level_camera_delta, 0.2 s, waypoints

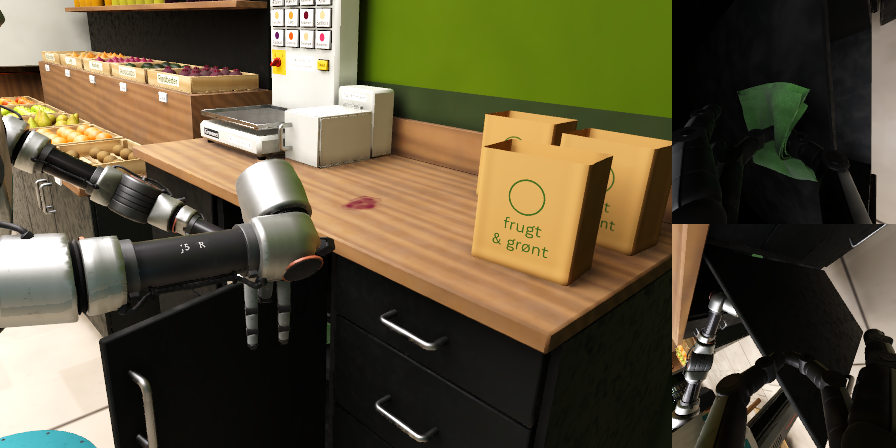R -109 377 754, -16 79 59, 20 61 -76, 0, tips 0 -7 144, 23 91 138, 0 7 146, -23 94 137. L -74 756 1241, 57 78 25, -72 62 -31, 0, tips 0 5 145, 23 -77 145, 0 -13 147, -23 -77 145. Base. Camera 1264, 1 34 94, 100 -2 0

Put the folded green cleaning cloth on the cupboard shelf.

R500500500t500502499i500500500m500496498r500502498 L501501499499502500499t500491496i500499500m500518493r500500500 B500500500
